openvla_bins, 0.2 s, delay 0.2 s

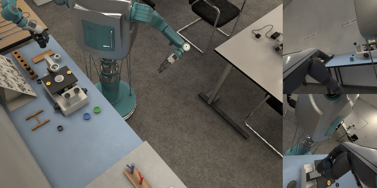R -593 -322 1462, -6 54 84, 99 12 0, 40, tips 15 17 124, 21 72 125, 3 73 126. L 132 -181 1704, -72 59 37, 17 -37 91, 96, tips 15 12 123, 21 -106 124, 4 -106 125. Base. Camera 1471, 6 -54 -84

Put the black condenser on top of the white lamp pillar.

140 137 111 127 127 127 68 128 128 128 128 128 128 128 128 128 128 128 128 128 128 128 255 128 128 128 128 128 128 128 128 128 128 128 128
